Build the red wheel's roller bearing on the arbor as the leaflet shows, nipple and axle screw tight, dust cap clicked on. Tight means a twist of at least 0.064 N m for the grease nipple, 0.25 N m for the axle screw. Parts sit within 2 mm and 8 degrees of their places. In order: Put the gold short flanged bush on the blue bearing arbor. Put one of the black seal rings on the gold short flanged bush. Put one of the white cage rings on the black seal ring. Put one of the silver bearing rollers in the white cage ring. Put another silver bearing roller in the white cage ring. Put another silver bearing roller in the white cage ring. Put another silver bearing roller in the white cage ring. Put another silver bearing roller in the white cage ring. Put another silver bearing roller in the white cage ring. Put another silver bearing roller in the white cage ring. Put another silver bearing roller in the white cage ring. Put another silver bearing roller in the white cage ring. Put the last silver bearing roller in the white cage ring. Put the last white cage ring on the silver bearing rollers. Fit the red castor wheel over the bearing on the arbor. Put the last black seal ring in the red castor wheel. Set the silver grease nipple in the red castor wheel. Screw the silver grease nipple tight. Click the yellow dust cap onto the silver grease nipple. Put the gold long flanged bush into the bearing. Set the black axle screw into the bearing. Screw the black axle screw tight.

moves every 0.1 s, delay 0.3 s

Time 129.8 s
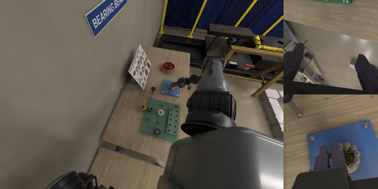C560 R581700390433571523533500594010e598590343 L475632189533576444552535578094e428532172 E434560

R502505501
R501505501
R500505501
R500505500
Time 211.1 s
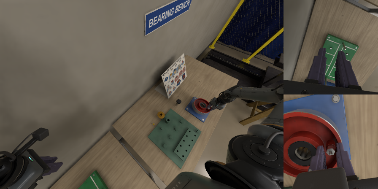C560 R655703333501600501582500443023e641572289 L424607239500600500586500449021e398523171 E466559

R500500500500445500500
R500500500500444500500
R500500500500444500500
R500500500500444500500
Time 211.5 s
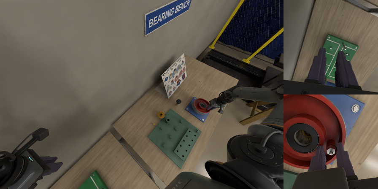C560 R655703333500600501600500506023e640572289 L424607239500600500586500449021e398523171 E466559

R500500500500444500500
R500500500500444500500
R500500500500444500500
R500500500500444500500
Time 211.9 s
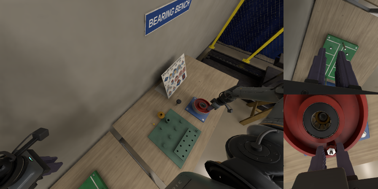C560 R655703333499600500552500585023e640572290 L424607239500600500586500449021e397523171 E466559

R501500500500443500500
R501500500500444500500
R500499500501444500500
R500500500501444500500
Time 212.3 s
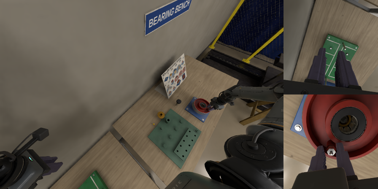C560 R655703333499600499469501595023e640572291 L424607239500600500586500449021e397523171 E466559

R500500500500444500500
R500500500500444500500
R500500500500444500500
R500500500500443500500
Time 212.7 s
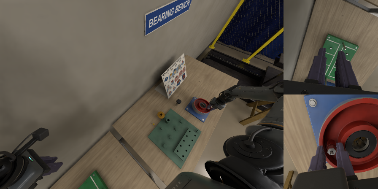C560 R655703333500600499408500539023e639572291 L424607239500600500586500449021e398523171 E466559

R500500500500443500500
R500500500500444500500
R500500501500444500500
R500500500500446500500e502501497 Le500500500
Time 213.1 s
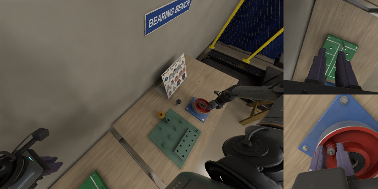C560 R656703333501600499410500456023e639572291 L424607239500600500586500449021e397523171 E466559

R500500500500454500500
R499500501500463500500
R501500499500479500500
hold
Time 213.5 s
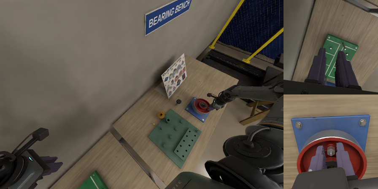C560 R655703333501600500465500406023e640572291 L424607239500600500586500449021e398523170 E466559

hold
hold
R500500500500500500477
hold
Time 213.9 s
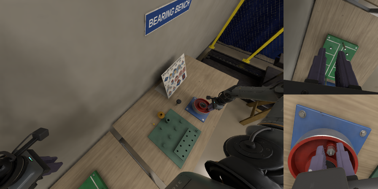C560 R655703333501600500476500403023e640571291 L424607239500600500586500449021e398523171 E466559

hold
hold
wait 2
R500500500500503500500
R500500500500515500500
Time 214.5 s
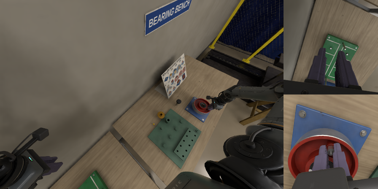C560 R656703333501600500476500403013e640571291 L424607239500600500586500449021e398523171 E466559

R500500500500528500500
R500500500500542500500
R500500500500552500500
R500500500500555500500
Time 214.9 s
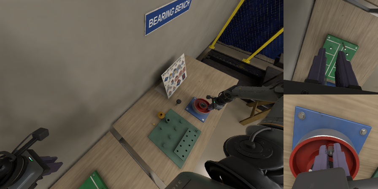C560 R656703333501600500455500411013e640572291 L424607239500600500586500449021e398523171 E466559

R500500500500556500500
R500500500500556500500
R500500500500556500500
R500500500500556500500
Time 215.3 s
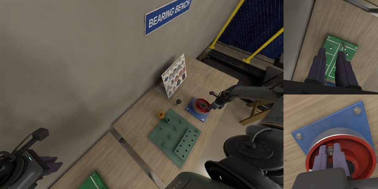C560 R655703333501600499404500472013e639572291 L424607239500600500586500449021e398523171 E466559

R500500500500556500500
R500500500500556500500
R501500500500556500500
R501500500500556500500
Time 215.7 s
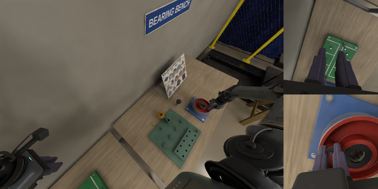C560 R655703333500600499411500545013e640572291 L424607239500600500586500449021e398523171 E466559

R501500500500557500500
R501500500500557500500
R501500500500556500500
R501500500500556500500
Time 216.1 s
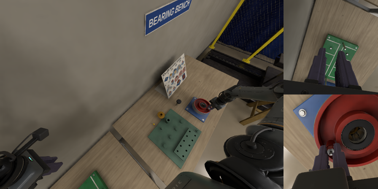C560 R655703333499600500475500597013e640572291 L424607239500600500586500449021e398523170 E466559

R501500500500556500500
R500500499500556500500
R500500499500556500500e502502496 Le500500500
R500500499500556500500
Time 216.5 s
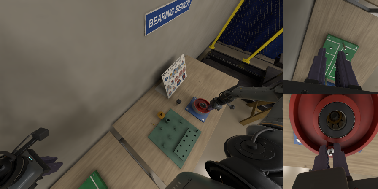C560 R655703333499600501558500582013e640572290 L424607239500600500586500449021e398523170 E466559

R500500499500557500500
R500500499500556501500
R500500499500555501500
R500500499499547500500
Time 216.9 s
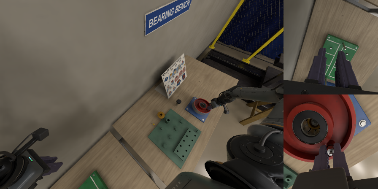C560 R655703333500600502600500500013e641572289 L424607239500600500586500449021e398523170 E466559

R500500499499536500500
R500500499500520500500
hold
hold
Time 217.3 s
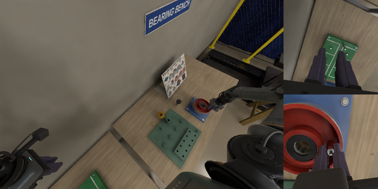C560 R655703333501600501579500439013e640572289 L424607239500600500586500449021e397523170 E466559

R500500499500500501514
R500500499500500501510
hold
hold
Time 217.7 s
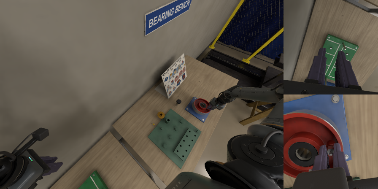C560 R655703333501600501572501430013e641572289 L424607239500600500586500449021e397523170 E466559

R499500501500497500500
R499500501500486500500
R499500501500473500500
R500500500500460500500
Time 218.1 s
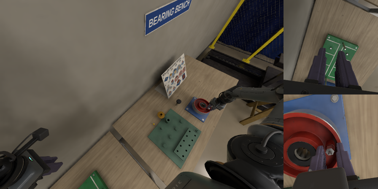C560 R656703333500600501572501431023e641572289 L424607239500600500586500449021e398523171 E466559

R500500500500450500500
R500500500500447500500
R500500500500446500500
R500500500500446500500
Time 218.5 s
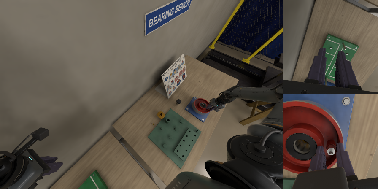C560 R655703333500600501598501482023e640572290 L424607239500600500586500449021e397523171 E466559

R500500500500446500500
R500500500500446500500
R500500500501447500500
R500500500500447500500
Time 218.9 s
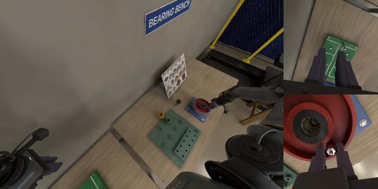C560 R655703333499600501586501551023e640572290 L424607239500600500586500449021e397523171 E466559

R500500500500446500500
R500500500500446500500
R501500499500446500500
R500500500500446500500
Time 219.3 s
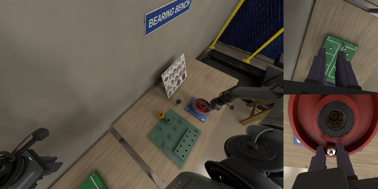C560 R655703333499600500511500599023e640572291 L424607239500600500586500449021e398523171 E466559

R500500500500446500500
R500500501501447500500
R500500500501447500500
R500500500500446500500
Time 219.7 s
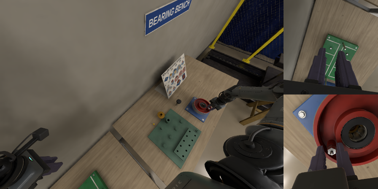C560 R655703333499600499435501576023e639572291 L424607239500600500586500449021e398523171 E466559

R500500500500447500500
R500500500500455500500
R500500500500466500500
R500500500500481500500
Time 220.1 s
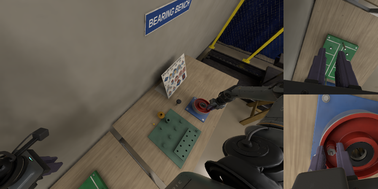C560 R655703333500600499401500514023e639572291 L424607239500600500586500449021e397523171 E466559

hold
hold
hold
R500500500500500500477
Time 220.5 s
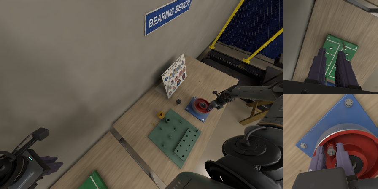C560 R655703333501600499404500472023e639572291 L424607239500600500586500449021e397523171 E466559

hold
hold
hold
hold
hold
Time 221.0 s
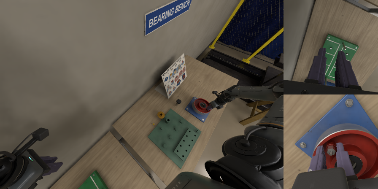C560 R655703333501600499404500472013e639572291 L424607239500600500586500449021e397523171 E466559

R500500500500508500500
R500500500500521500500
R500500500500535500500
R500500500500547500500
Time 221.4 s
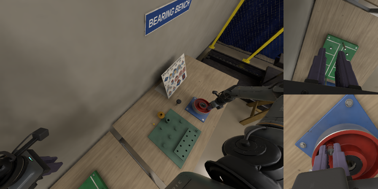C560 R655703333500600499402500481013e639572291 L424607239500600500586500449021e397523171 E466559

R500500500500553500500
R500500500500555500500
R500500500500556500500
R500500500500556500500
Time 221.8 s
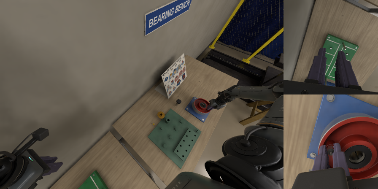C560 R655703333500600499409500542013e639572291 L424607239500600500586500449021e398523171 E466559

R500500500500555500500
R500500500500555500500
R500500500500556500500
R500500500500556500500
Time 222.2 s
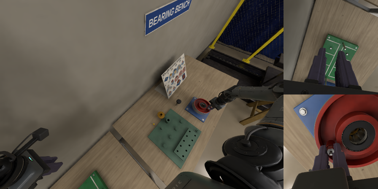C560 R655703333499600500481500598013e639572291 L424607239500600500586500449021e398523170 E466559

R500500500500555500500
R500500499500555500500
R500500499500548500500
R500500499500534501500
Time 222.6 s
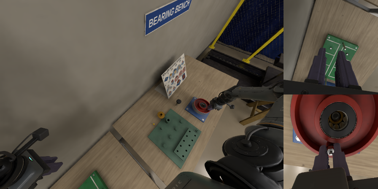C560 R655703333499600501561500579013e639571291 L424607239500600500586500449021e398523170 E466559

R500500499500524501500
R500500499500522500500
R500500499499522500500
R500500499499521500500
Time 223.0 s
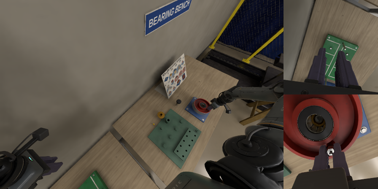C560 R655703333499600501592500540013e639571291 L424607239500600500586500449021e398523170 E466559

R500500499500516500500
R501500500500508500500
R501500501
hold
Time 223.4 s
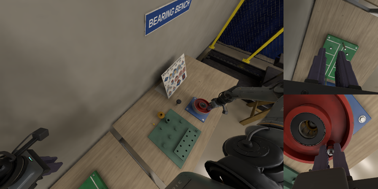C560 R655703333499600501599500516013e640571291 L424607239500600500586500449021e397523170 E466559

hold
R501500501501501499515
hold
R501500501500501500500
hold
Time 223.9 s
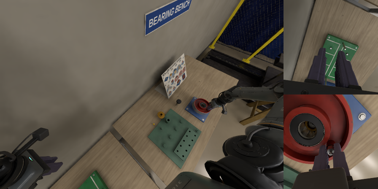C560 R655703333500600501599500514013e640571291 L424607239500600500586500449021e398523171 E466559

hold
R500500500
R498494500500499500500
R494482499500497500500e507487490
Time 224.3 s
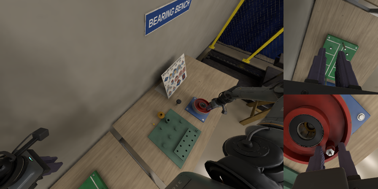C560 R655703333499600501599500514028e639571291 L424607239500600500586500449021e397523170 E466559

R480480495500494500500
R459488490500490500500
R444497487500488500500
R440501486500489500500
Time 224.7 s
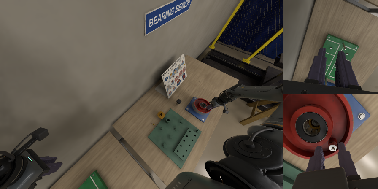C560 R649696332500600501598500520028e642566287 L425607239500600500586500449021e398523170 E466559

R440503486499489500500
R441505486499490500500
R440506486500490500500
R441506486500490500500
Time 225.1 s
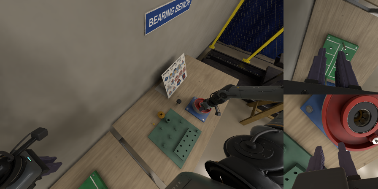C560 R626696326500600501594500535028e642564287 L424606239500600500586500449021e398522170 E466559

R441507486500490500500
R441508486500490500500
R441508486499491500500
R442509486499491500500e478528522
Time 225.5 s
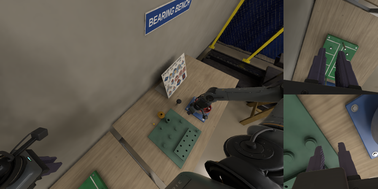C560 R600699320500600501587500549028e638571292 L424606239500600500586500449021e398522170 E466559

R442509487500490500500
R441510487500490500500
R442512485500490500500
R442512486500490500500
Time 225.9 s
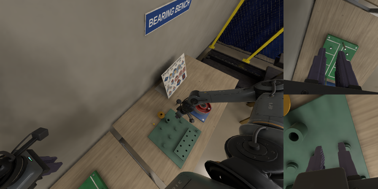C560 R571704313500600500578500563028e629584301 L424607239500600500586500449021e398522171 E466559

R442513487500490500500e454533519
R443515487500489500500e450530517
R449517488500489500500
R459519489499490500500
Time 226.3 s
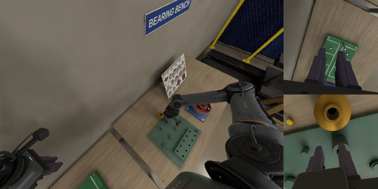C560 R545710307500600500567500574028e611600310 L424607239500600500586500449021e398523171 E466559

R474516493500492500500
R489507497
hold
hold
